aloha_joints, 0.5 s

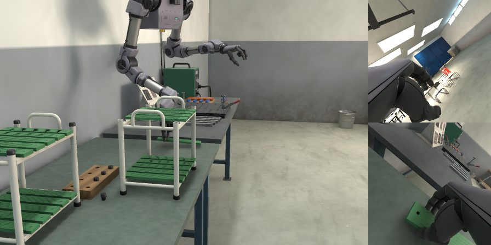R joints -21 3 86 38 -82 -120, 147 -197 45, 0 1 -100, -34 94 1, 36, tips 14 19 124, 22 69 125, 5 70 125, -12 42 56, -28 39 51. L joints -36 26 137 9 -22 8, 394 281 431, 63 -11 -77, -74 24 -63, 43, tips 15 -18 124, 23 -76 126, 5 -75 126, -11 -40 66, -27 -38 60. Torso joints 758. Base. Camera 1132 -1906 556, -44 87 -21, 89 45 0
[-0.621, 0.448, 2.386, 0.156, -0.382, 0.144, 0.45, 0.015, -0.018, 0.124, 0.023, -0.076, 0.126, 0.005, -0.075, 0.126, -0.011, -0.040, 0.066, -0.027, -0.038, 0.060, -0.367, 0.044, 1.508, 0.661, -1.431, -2.101, 0.37, 0.014, 0.019, 0.124, 0.022, 0.069, 0.125, 0.005, 0.070, 0.125, -0.012, 0.042, 0.056, -0.028, 0.039, 0.051, 0.758, 0.000, 0.000, 0.000]

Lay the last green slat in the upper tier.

[-0.621, 0.446, 2.386, 0.157, -0.382, 0.141, 0.44, 0.015, -0.018, 0.124, 0.023, -0.076, 0.126, 0.005, -0.075, 0.126, -0.012, -0.040, 0.065, -0.027, -0.038, 0.059, -0.476, 0.068, 1.837, 0.676, -1.597, -1.959, 0.22, 0.019, 0.057, 0.111, 0.020, 0.050, 0.119, 0.005, 0.052, 0.119, -0.011, 0.041, 0.056, -0.027, 0.039, 0.051, 0.758, 0.000, 0.000, 0.000]
